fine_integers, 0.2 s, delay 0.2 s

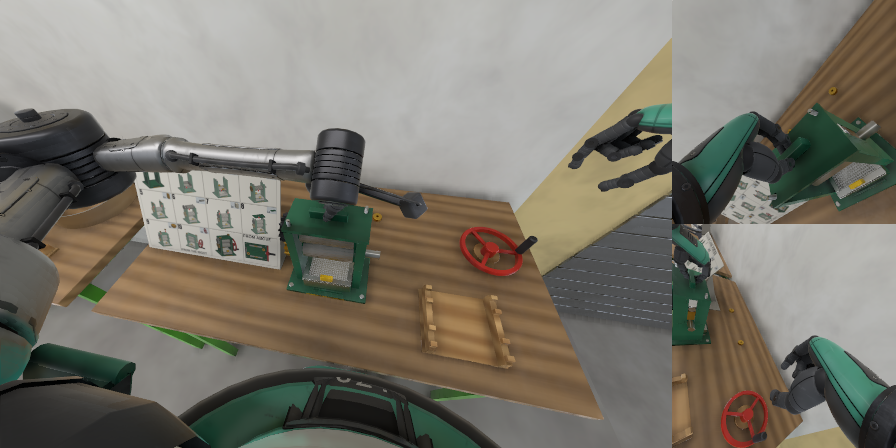R 458 -345 346, 11 20 -97, 71 67 21, 21, tips 15 22 125, 15 73 126, 6 44 74, -10 40 66, -22 39 59. L 394 83 245, 4 29 -96, -100 4 -3, 8, tips 15 -34 124, 23 -58 125, 9 -57 126, -10 -43 56, -22 -42 51. Base. Head 10 48. Camera 94 14 574, 63 12 -77, 17 -98 -1
45768,-34498,34584,12235,28501,3526,2146,1467,2163,12465,1525,7267,12573,633,4352,7389,-964,4005,6579,-2158,3947,5928,39352,8268,24477,-20083,20885,2604,810,1486,-3423,12443,2341,-5757,12499,861,-5710,12559,-984,-4278,5606,-2220,-4219,5054,0,0,0,1743,8392

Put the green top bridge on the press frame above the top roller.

45758,-34504,34580,12235,28500,3528,2164,1458,2164,12463,1532,7293,12573,631,4355,7402,-973,4013,6615,-2087,3956,5878,39368,8258,24350,-20078,20898,2609,1253,1464,-3159,12422,2353,-6038,12494,881,-5979,12546,-993,-4295,5609,-2189,-4223,5040,-2,-12,0,1737,8385
